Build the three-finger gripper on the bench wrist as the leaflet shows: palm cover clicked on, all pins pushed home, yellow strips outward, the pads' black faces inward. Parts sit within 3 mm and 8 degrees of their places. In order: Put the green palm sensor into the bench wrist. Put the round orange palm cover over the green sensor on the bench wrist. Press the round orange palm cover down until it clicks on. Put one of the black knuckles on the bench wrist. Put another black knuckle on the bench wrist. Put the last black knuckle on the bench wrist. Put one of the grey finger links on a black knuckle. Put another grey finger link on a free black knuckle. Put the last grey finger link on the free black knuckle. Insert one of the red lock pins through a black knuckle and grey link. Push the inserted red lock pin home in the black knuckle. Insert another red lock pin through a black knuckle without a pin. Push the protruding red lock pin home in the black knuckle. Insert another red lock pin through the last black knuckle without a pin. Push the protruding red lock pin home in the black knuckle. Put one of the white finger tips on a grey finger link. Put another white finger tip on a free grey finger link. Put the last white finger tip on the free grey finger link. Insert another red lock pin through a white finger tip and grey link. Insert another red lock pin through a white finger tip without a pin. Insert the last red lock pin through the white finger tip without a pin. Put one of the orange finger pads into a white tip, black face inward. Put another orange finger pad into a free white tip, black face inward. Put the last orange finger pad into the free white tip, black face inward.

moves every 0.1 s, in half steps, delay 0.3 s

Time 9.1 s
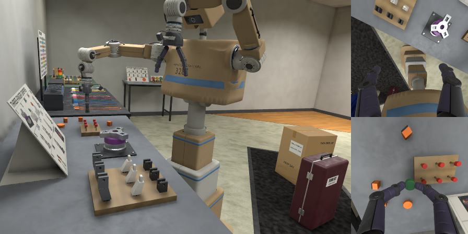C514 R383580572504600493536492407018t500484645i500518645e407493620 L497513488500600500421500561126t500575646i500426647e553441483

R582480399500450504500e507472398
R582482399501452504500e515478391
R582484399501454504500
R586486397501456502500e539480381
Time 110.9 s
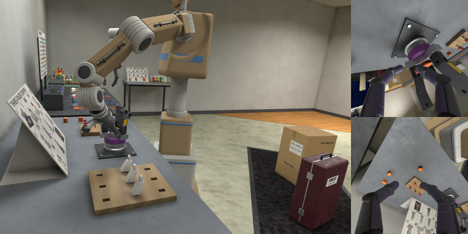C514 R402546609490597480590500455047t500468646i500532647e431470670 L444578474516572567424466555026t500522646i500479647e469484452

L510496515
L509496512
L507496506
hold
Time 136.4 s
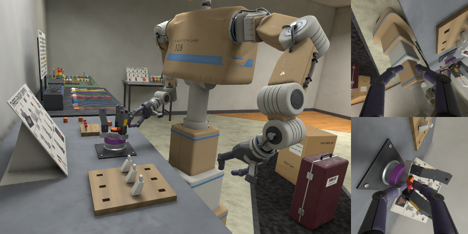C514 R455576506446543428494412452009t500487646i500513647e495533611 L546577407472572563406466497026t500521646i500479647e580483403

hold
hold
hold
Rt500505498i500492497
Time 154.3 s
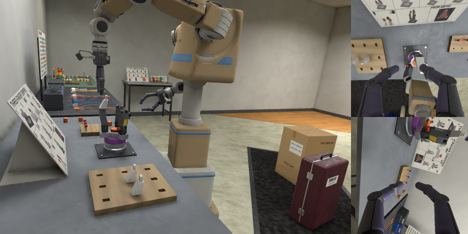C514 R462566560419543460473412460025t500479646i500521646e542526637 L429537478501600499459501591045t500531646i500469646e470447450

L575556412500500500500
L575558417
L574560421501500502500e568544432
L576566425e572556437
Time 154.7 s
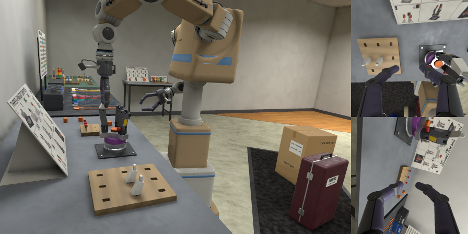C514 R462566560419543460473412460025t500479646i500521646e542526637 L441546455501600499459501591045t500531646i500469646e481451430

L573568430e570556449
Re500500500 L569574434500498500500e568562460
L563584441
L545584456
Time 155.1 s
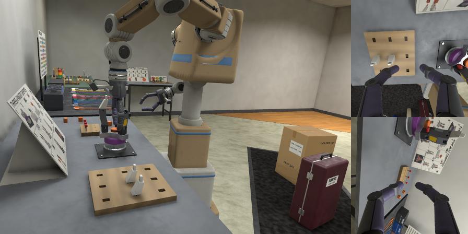C514 R462566560419543460473412460025t500479646i500521646e542526637 L457560437500600500459500591045t500531646i500469646e496460414

L528578472499500503500
L515566488e508548503
L507558497e498544507
L504548500
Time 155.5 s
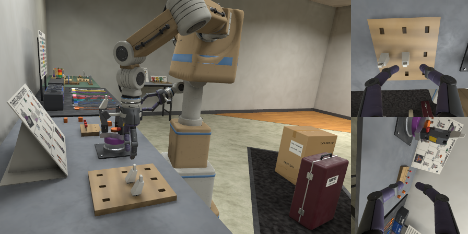C514 R462566559419543460473412460025t500479646i500521646e542526637 L470578424501600501458500591045t500531646i500469646e507472408

L501534504
L501518504
hold
hold
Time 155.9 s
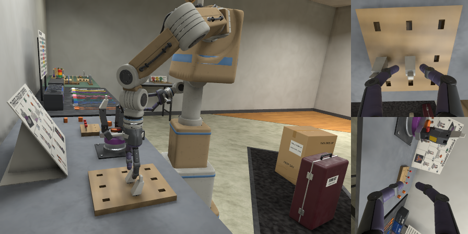C514 R462566560419543460473412460025t500479646i500521646e542526637 L472592422500600500458500591045t500531646i500469646e506481409

hold
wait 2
L498496505
hold
hold
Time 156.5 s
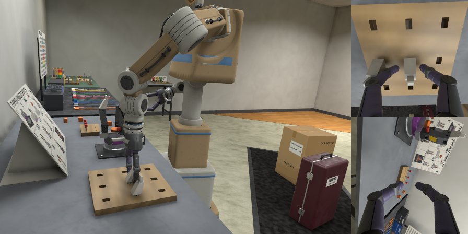C514 R462566560419543460473412460025t500479646i500521646e542526637 L472595422499600500458499591045t500531646i500469646e506483410

hold
L500496500t500487500i500512500
L498498501
L498498501t500487499i500512500
Li500505500
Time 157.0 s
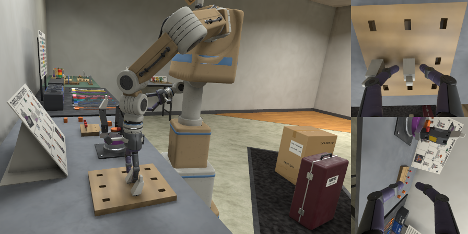C514 R462566560419543460473412460025t500479646i500521646e542526637 L472595422499600500458499591045t500531646i500469646e505483410

Lt500495498i500507498
Lt500485494i500524490
Lt500476488i500537480
L503494501t500474487i500538479
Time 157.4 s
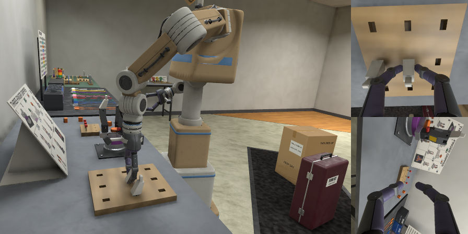C514 R462566560419543460473412460025t500479646i500521646e542526637 L471595422499600500458499591023t500518646i500479647e505483410

L501484504
L501470504i500536480
L501456508500496500500
L500444517503490501500
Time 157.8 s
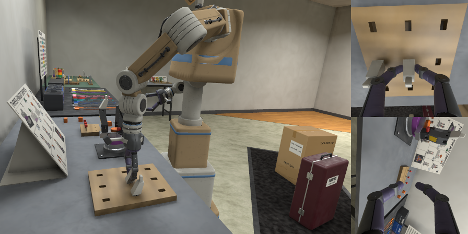C514 R462566560419543460473412460025t500479646i500521646e542526637 L471595422499600500458499591019t500517646i500481646e505483410

L498428538506478504500
L494414556507464506500
L491414564509456505500
L487418565509452505500
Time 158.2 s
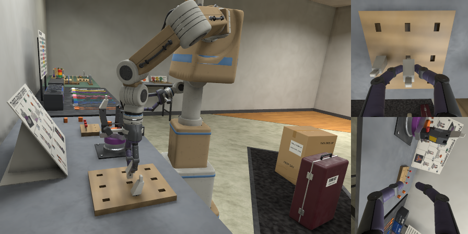C514 R462566560419543460473412460025t500479646i500521646e542526637 L471586424499600501455498589019t500516646i500481646e508478408

L485424566510450503500
L486430563512450502500e484472504
L487434559511450500500
L486438557511450500500
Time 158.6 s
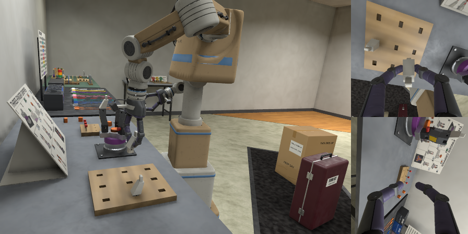C514 R462566560419543460473412460025t500479646i500521646e542526637 L469569436492600505430491571019t500516646i500481646e512472406

L485442555510450498500
L485444553507448497500
L485450553507448495500
L483452556509448494500e453464529
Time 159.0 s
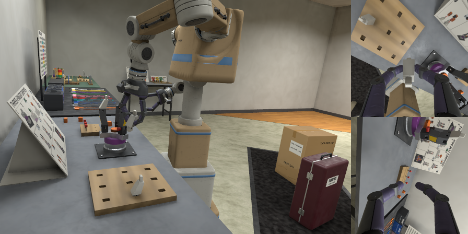C514 R462566560419543460473412460025t500479646i500521646e542526637 L465554449488599509409485540019t500516646i500481646e509466407

L483456556508448493500e452454532
L482460557505446491500e446452543
L479464560503446492500e444450550
L476468565503442490500
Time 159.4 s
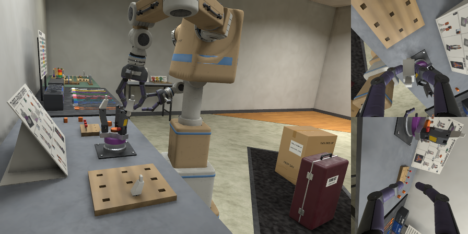C514 R462566560419543460473412460025t500479646i500521646e542526637 L461544460487599510401487501019t500516646i500481646e500460412

L473480573501440487500e433470574
L470498576499438486500e428476591
L471522567495440487500e433496591
L478538552493448488500
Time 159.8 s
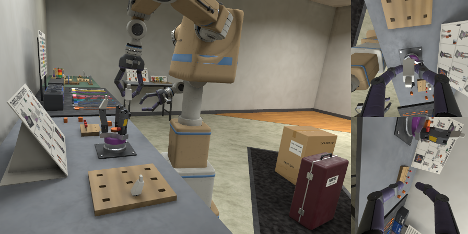C514 R462566560419543460473412460025t500479646i500521646e542526637 L456536473489599508409493460019t500516646i500481646e487450423

L488538530494462491500
L496526510497478497500
L500512500499490498500
hold
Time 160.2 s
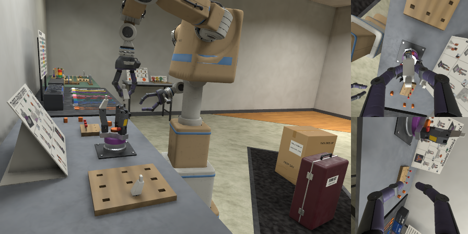C514 R462566560419543460473412460025t500479646i500521646e542526637 L450540487498600501434500425019t500516646i500481646e473449442

hold
hold
hold
hold
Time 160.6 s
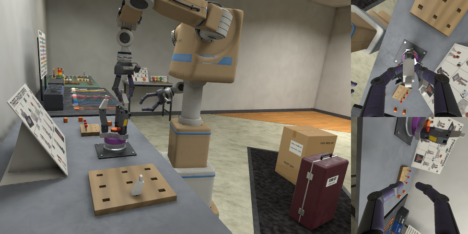C514 R462566560419543460473412460025t500479646i500521646e542526637 L450544488501600499442500419019t500516646i500481646e471452445

L504498500
L504498499
hold
hold
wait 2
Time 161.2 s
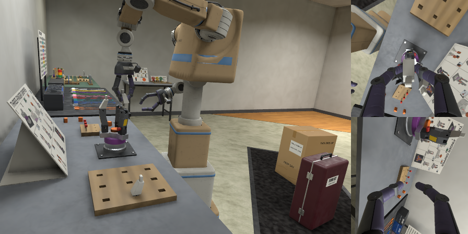C514 R462566560419543460473412460025t500479646i500521646e542526637 L450544488501600500442500419019t500516646i500481646e471452445

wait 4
L504504499
L504508499
L502510499501502502500
L502510499
L503510501
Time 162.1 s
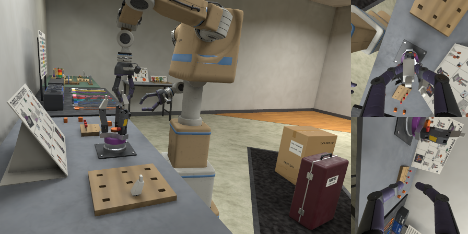C514 R462566560419543460473412460025t500479646i500521646e542526637 L450545487501600499442500419019t500516646i500481646e471453445

L503508501
hold
hold
L503498501
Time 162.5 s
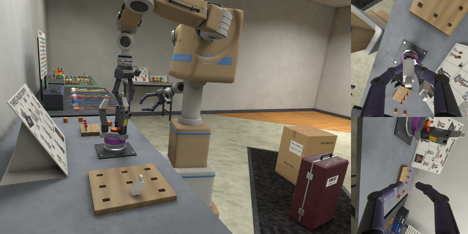C514 R462566560419543460473412460025t500479646i500521646e542526637 L450548487500600500441500419019t500516646i500481646e471455444

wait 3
L500504500500498500500
L500510500t500476488
L500512500
L500510500
L502508499
